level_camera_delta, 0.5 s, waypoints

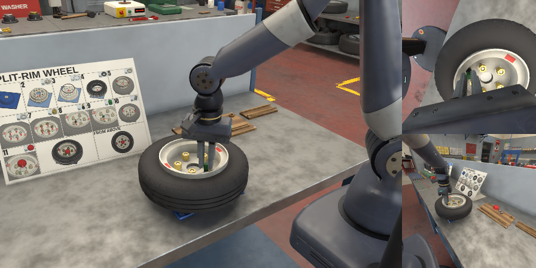R 20 461 696, 0 100 0, -98 0 21, 12. Base. Camera 573, 1 48 88, 100 -2 0

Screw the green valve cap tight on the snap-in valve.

R499502500500627500488
